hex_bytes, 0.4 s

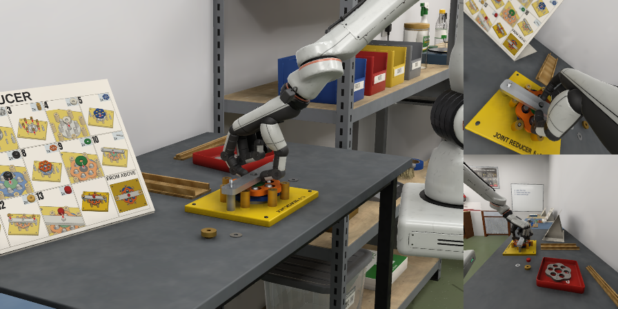R 48 449 1596, -1 100 -3, -86 1 50, 16, tips 24 40 154, 25 89 156, 9 64 89, -15 61 79, -31 59 72. Base. Camera 501, 0 24 97, 100 0 0

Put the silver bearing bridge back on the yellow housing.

802801826800800800FEE7F67DF80E7F7811807800800800800800800800800800800800800
